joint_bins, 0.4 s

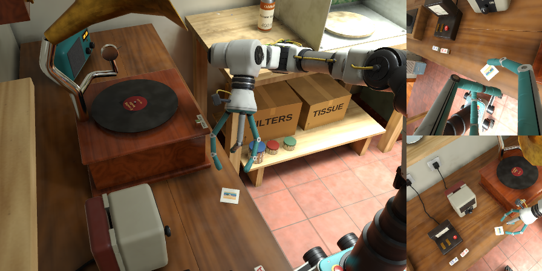R joints 25 66 -3 119 -84 80 -37, 481 -208 112, 33 55 -77, -22 -75 -63, 76, tips 0 53 154, 35 20 199, -35 20 199. Torso joints 280. Camera 782 322 794, -27 -68 -68, -93 37 0

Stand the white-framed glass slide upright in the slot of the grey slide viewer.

125 128 122 129 120 126 151 110 128 128 128 128 128 128 128 128 128 128
